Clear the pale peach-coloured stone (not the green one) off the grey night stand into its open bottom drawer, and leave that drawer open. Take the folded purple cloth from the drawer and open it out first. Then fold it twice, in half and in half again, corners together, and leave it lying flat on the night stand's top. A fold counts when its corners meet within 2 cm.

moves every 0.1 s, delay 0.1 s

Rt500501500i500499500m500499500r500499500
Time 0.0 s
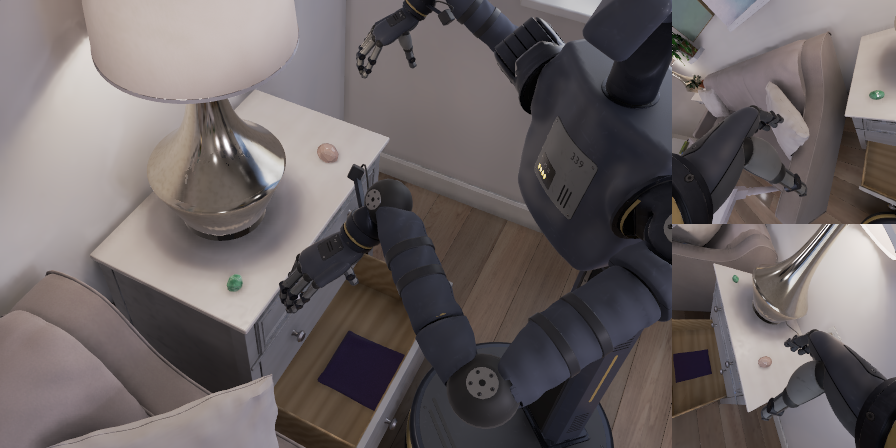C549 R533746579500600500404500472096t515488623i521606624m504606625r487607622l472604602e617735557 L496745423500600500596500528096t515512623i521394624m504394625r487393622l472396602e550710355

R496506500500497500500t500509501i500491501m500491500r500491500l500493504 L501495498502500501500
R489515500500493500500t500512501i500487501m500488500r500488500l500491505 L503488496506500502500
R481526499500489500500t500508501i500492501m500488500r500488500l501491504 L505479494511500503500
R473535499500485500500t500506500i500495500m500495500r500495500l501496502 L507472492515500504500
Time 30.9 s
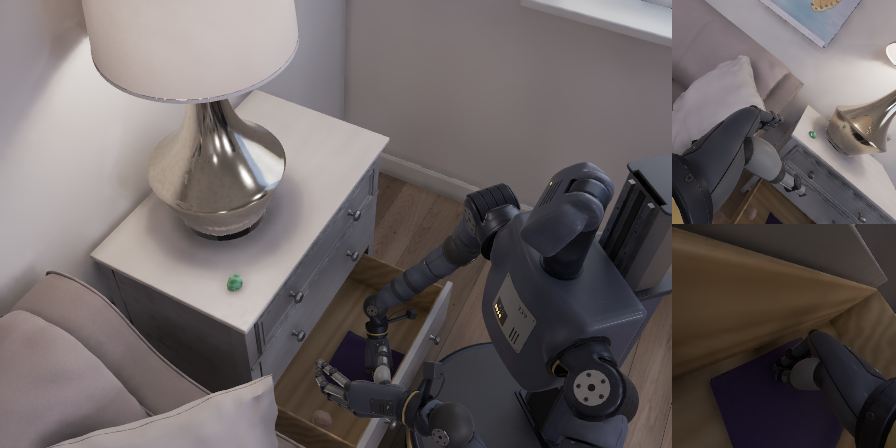C549 R539962504500600500511500401000t515542625i524548625m506548627r490541566l478539560e585857536 L510780408473534590596501528096t515512623i521394624m504394625r487393622l472396602e587815323

Rt503527487i496489495m499488492l501500498
Rt501503497i500504500m501509500r500500501l500500501
R500501500t500477501i501522502m501525501r500500502
Rt500470501i498531500m501530500l500500502
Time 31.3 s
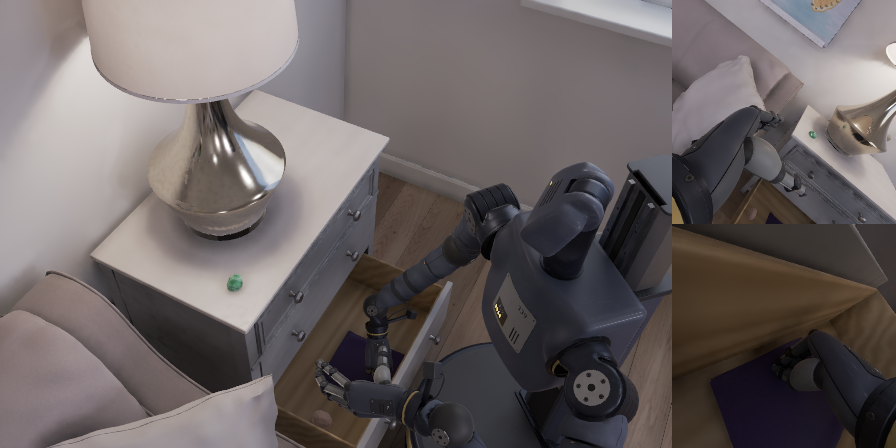C549 R539962504500600501511501401000t516545623i526551625m506552625r490540564l479539558e585857536 L510780408473534590596501528096t515512623i521394624m504394625r487393622l472396602e587815323

R500500500t499471501r500500501
Ri498519498m500516499
Rt500494500i499508499m500506500
Ri500501500m500502500
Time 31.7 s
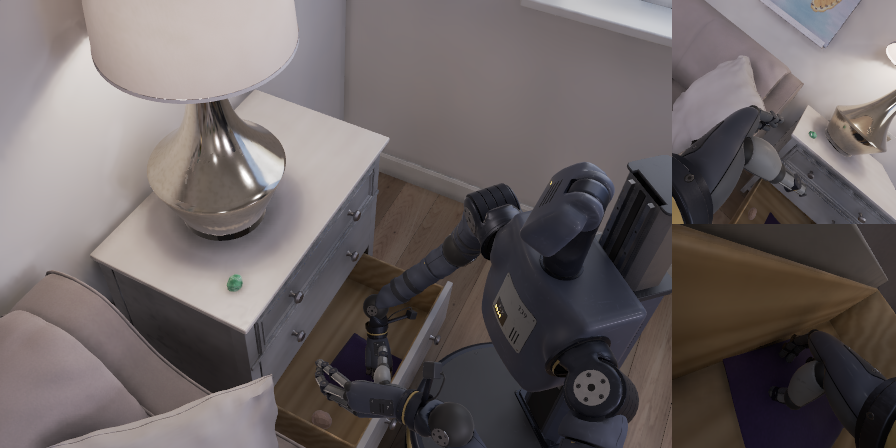C549 R539963504500600500511500401052t515514624i524582625m506581625r490540566l479539560e585857536 L510780408473534590596501528096t515512623i521394624m504394625r487393622l472396602e587815323

Rm500499500
Rm500499500
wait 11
R500500500499500500500
hold
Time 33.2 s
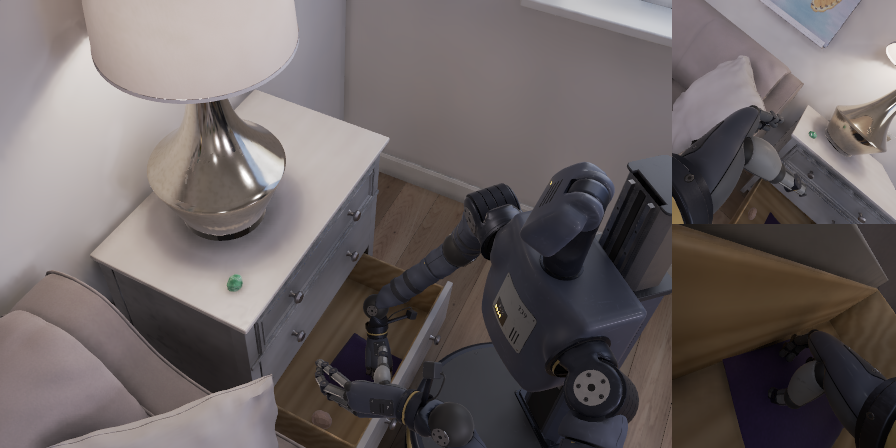C549 R539963504500600500511500401053t515513625i524581625m506581625r490540566l479539560e585857536 L510780408473534590596501528096t515512623i521394624m504394625r487393622l472396602e587815323

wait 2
Rt500505500i500495500m500495500
hold
Ri500495500m500495500
Rt500504500i500496500m500495500
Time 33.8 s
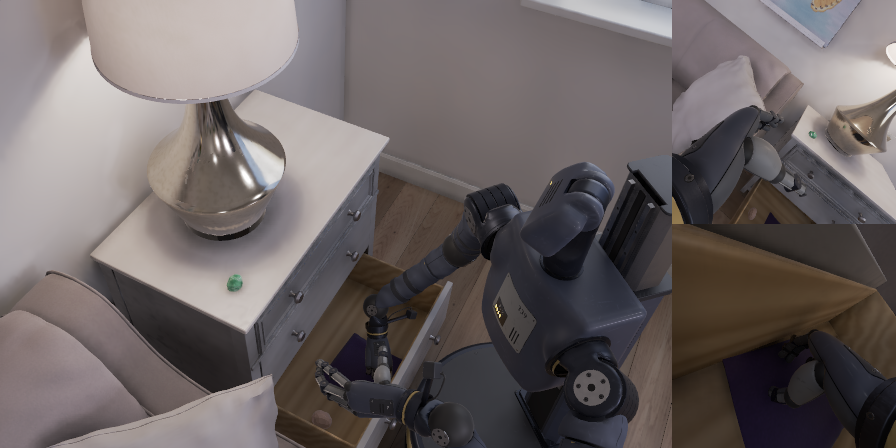C549 R539963504500600500511500401046t515516625i524577625m506577625r490540566l479539560e585857536 L510780408473534590596501528096t515512623i521394624m504394625r487393622l472396602e587815323

Rt500504500i500496500m500495500
Rt500504500i500496500m500495500
Rt500505500i500496500m500495500
Rt500505500i500496500m500495500
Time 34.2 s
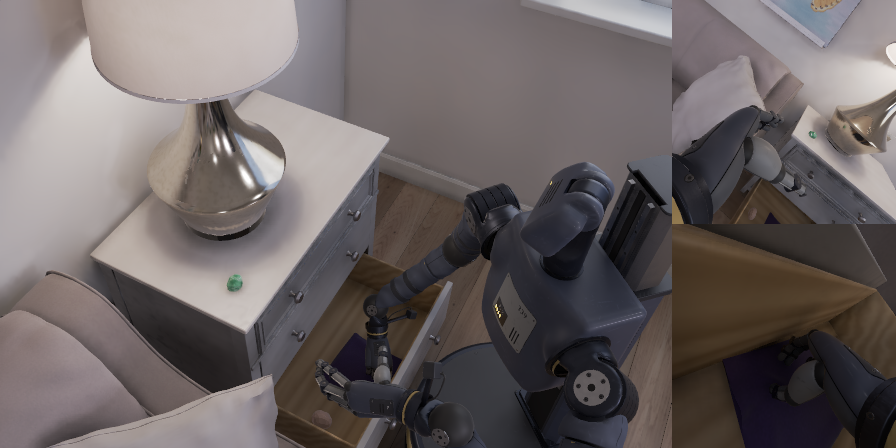C549 R539963504500600500511500401037t515520625i524572625m506571625r490540566l479539560e585857536 L510780408473534590596501528096t515512623i521394624m504394625r487393622l472396602e587815323

Rt500505500i500496500m500495500
Rt500506499i500496500m500495500
Rt500506499i500496500m500495500
Rt500505500i500496500m500495500
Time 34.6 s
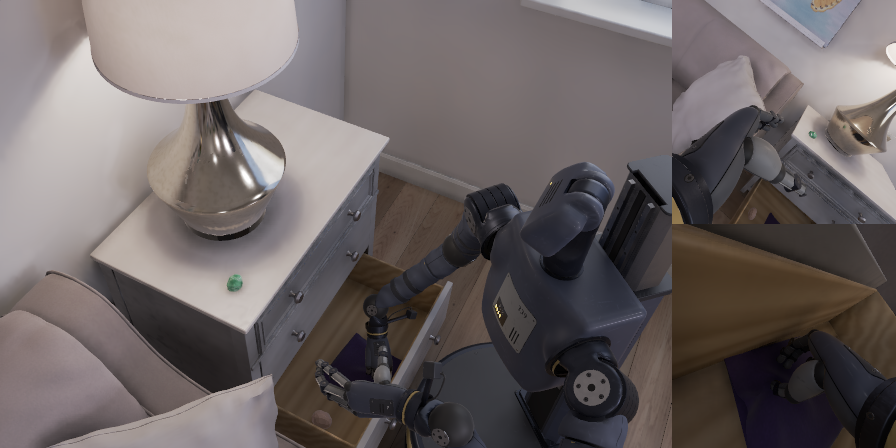C549 R539963504500600500511500401026t515525625i524567625m506565625r490540566l479539560e585857536 L510780408473534590596501528096t515512623i521394624m504394625r487393622l472396602e587815323

Ri500496500m500495500
Rt500503500i500496500m500495500
Rt500505500i500496500m500495500
Rt500505500i500496500m500495500
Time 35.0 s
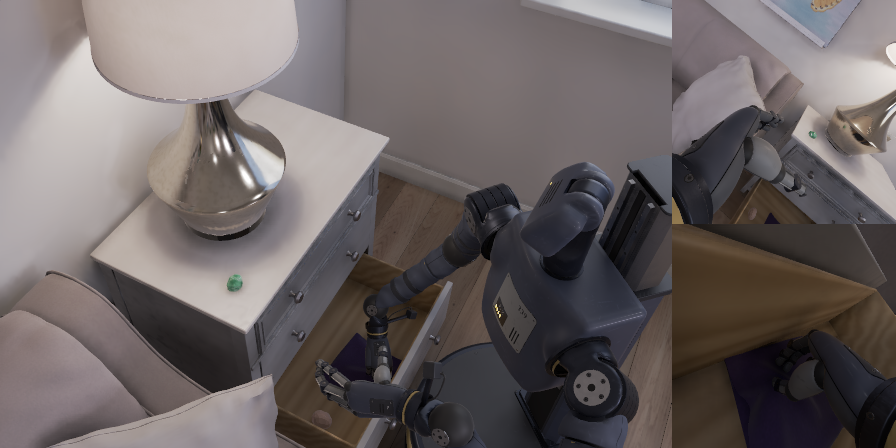C549 R539963504500600500511500401016t515530625i524562625m506558625r490540566l479539560e585857536 L510780408473534590596501528096t515512623i521394624m504394625r487393622l472396602e587815323

Rt500505500i500496500m500495500
Rt500505500i500496500m500495500
Rt500506500i500495500m500494500
Rt500506500i500495500m500494500
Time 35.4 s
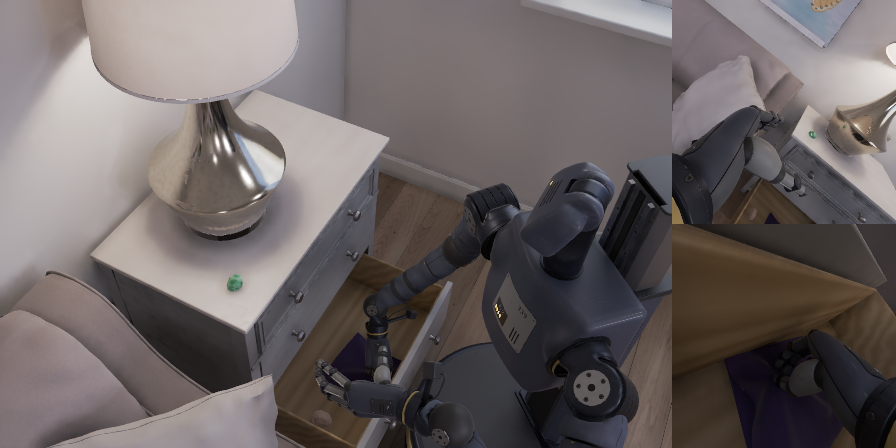C549 R539963504500600500511500401004t515536625i524557625m506552626r490540566l479539560e585857536 L510780408473534590596501528096t515512623i521394624m504394625r487393622l472396602e587815323

Rt500506500i500495500
Rt500508499i500495500
Rt500506499i500494499
Rt500506498i499497499m499496498
